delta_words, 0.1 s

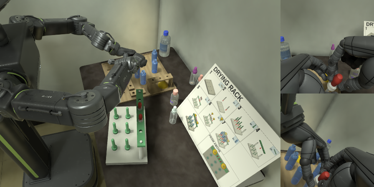R -26 687 783, -2 93 37, 50 -31 80, 7, tips 12 28 105, 20 49 106, 5 45 104, -8 35 51, -18 33 46. L -30 703 797, 41 72 -55, -81 1 -59, 30, tips 12 -18 104, 20 -61 105, 5 -61 105, -9 -34 54, -19 -34 48. Base. Camera 875, -1 75 67, 100 1 0

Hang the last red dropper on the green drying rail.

R right 2 up 2 near 6 close 7t501504499i499496499m500500500r500500500l500500500 L close 1t500500500i500500500m500500500r500500501l501500501 B500500500
